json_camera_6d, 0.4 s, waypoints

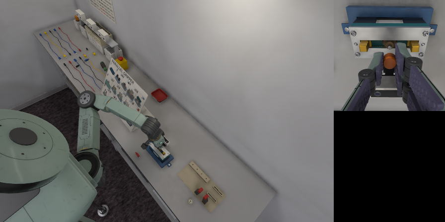R -44 190 1065, 12 49 87, -66 -62 43, 15. Base. Camera 1094, 3 -59 -81
{"arm": {"position": [-0.044, 0.190, 1.065], "rotation": [-0.745, 0.619, -0.247, -0.657, -0.617, 0.433], "gripper": 0.015}, "base": [0.000, 0.000, 0.000]}

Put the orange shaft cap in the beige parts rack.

{"arm": {"position": [-0.025, 0.176, 1.026], "rotation": [-0.627, 0.706, -0.330, -0.774, -0.517, 0.365], "gripper": 0.000}, "base": [0.000, 0.000, 0.000]}
